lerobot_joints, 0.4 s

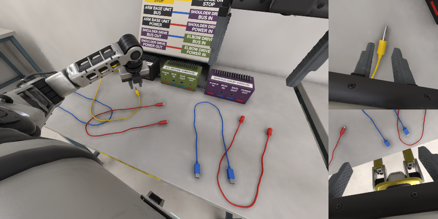R joints 124 13 -87 93 -56 98 -96, 341 11 318, 0 0 -100, 0 -100 0, 110. L joints 37 58 -32 107 47 -103 80, 453 389 59, 21 27 -94, 79 -62 0, 30. Torso joints 405. Base. Head 30 49. Camera 108 39 426, 57 33 -75, 50 -87 0
{"right_j1.pos": 123.8, "right_j2.pos": 13.0, "right_j3.pos": -86.6, "right_j4.pos": 93.2, "right_j5.pos": -56.2, "right_j6.pos": 98.3, "right_j7.pos": -96.2, "right_grip.pos": 100, "left_j1.pos": 37.0, "left_j2.pos": 58.0, "left_j3.pos": -32.4, "left_j4.pos": 107.5, "left_j5.pos": 47.3, "left_j6.pos": -102.7, "left_j7.pos": 79.9, "left_grip.pos": 27, "t1.pos": 405.4, "forward.pos": 0.0, "left.pos": 0.0, "turn_left.pos": 0.0, "pan.pos": 29.8, "tilt.pos": 48.7}

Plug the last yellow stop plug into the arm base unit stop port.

{"right_j1.pos": 123.7, "right_j2.pos": 13.0, "right_j3.pos": -86.6, "right_j4.pos": 93.2, "right_j5.pos": -56.2, "right_j6.pos": 98.2, "right_j7.pos": -96.2, "right_grip.pos": 100, "left_j1.pos": 33.6, "left_j2.pos": 57.7, "left_j3.pos": -35.3, "left_j4.pos": 105.3, "left_j5.pos": 44.8, "left_j6.pos": -96.6, "left_j7.pos": 80.9, "left_grip.pos": 27, "t1.pos": 405.8, "forward.pos": 0.0, "left.pos": 0.0, "turn_left.pos": 0.0, "pan.pos": 29.8, "tilt.pos": 48.7}
